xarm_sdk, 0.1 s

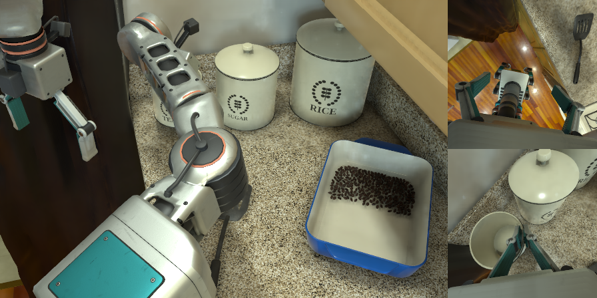R 797 -68 122, 62 0 -79, 0 -100 0, 6. L 418 -30 233, 0 0 -100, 0 -100 0, 144. Camera 39 -581 766, 64 37 -67, 50 -86 0
right.set_servo_cartesian([796.9, -67.6, 122.4, 179.9, -38.1, 0.3])
right.set_gripper_position(36)
left.set_servo_cartesian([417.8, -30.5, 233.4, 179.9, 0.0, 0.1])
left.set_gripper_position(850)

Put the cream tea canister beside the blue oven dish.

right.set_servo_cartesian([766.8, -105.8, 134.9, 180.2, -38.1, 0.0])
right.set_gripper_position(1)
left.set_servo_cartesian([417.6, -30.4, 233.3, 179.9, 0.0, 0.1])
